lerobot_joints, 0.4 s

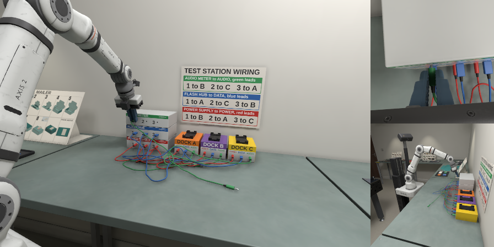R joints -15 23 91 -4 41 8, 676 159 157, 42 7 -90, 17 -99 0, 10. Torso joints 400. Base. Camera -42 -416 324, 90 39 -20, 40 -92 4
{"j1.pos": -15.3, "j2.pos": 22.8, "j3.pos": 91.2, "j4.pos": -3.8, "j5.pos": 41.0, "j6.pos": 8.0, "grip.pos": 9, "t1.pos": 400.2, "forward.pos": 0.0, "left.pos": 0.0, "turn_left.pos": 0.0}

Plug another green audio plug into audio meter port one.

{"j1.pos": -15.3, "j2.pos": 24.3, "j3.pos": 89.3, "j4.pos": -4.0, "j5.pos": 40.7, "j6.pos": 8.2, "grip.pos": 0, "t1.pos": 400.2, "forward.pos": -0.1, "left.pos": 0.0, "turn_left.pos": 0.0}
